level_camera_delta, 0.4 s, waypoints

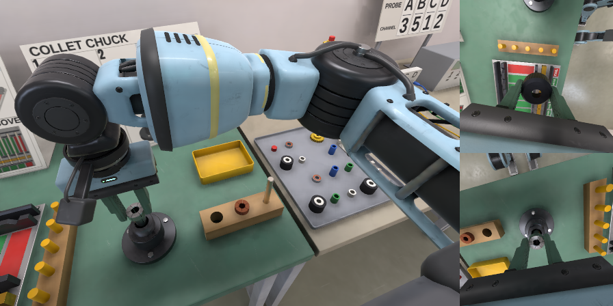R -160 324 197, 0 100 0, -94 0 -34, 29. L -367 250 110, 0 100 0, 20 0 -98, 52. Base. Camera 1233, 0 70 72, 100 0 0

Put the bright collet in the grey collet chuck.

R501523500500500500471 L500499500500500500490 B500500500
